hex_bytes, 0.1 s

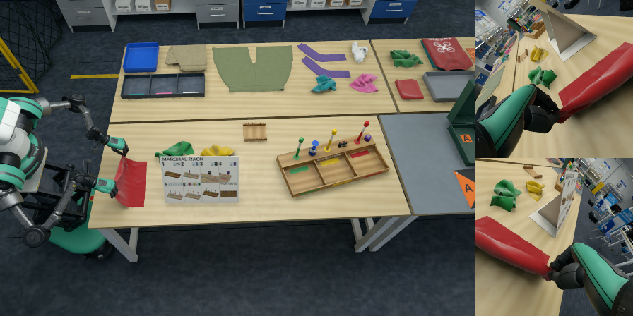R -660 1579 790, 0 100 0, 100 0 5, 0, tips 14 45 123, 21 52 126, 3 46 125, -12 47 122, -28 49 110. L -672 1626 1054, 0 100 0, -100 0 -5, 0, tips 14 -44 122, 19 -56 126, 3 -52 124, -12 -49 122, -28 -50 109. Base. Camera 1725, 0 84 53, 100 0 0

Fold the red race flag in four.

80479E851800800800FFF8008008008008008008008008008008008008008008007FF85785F800800800FFF800800800800800800800800800800800800800800800800800800
